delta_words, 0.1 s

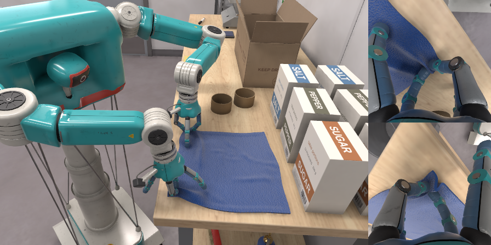R -23 565 453, 18 98 1, 4 -2 100, 0, tips 0 -8 120, 84 0 118, 0 5 119, -75 0 122. L 12 566 706, 0 100 0, -100 0 4, 1, tips 0 7 119, 77 0 121, 0 -7 119, -77 0 122. Camera 1482, 0 60 80, 100 0 0

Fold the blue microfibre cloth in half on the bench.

R right 1 up 25 near 1 tipaway 0 close 1t500522482i500500500m500470472r500500500 L up 24 near 1 tipaway 1 cw 1 close 1t500479484i499500501m500530473r501500500
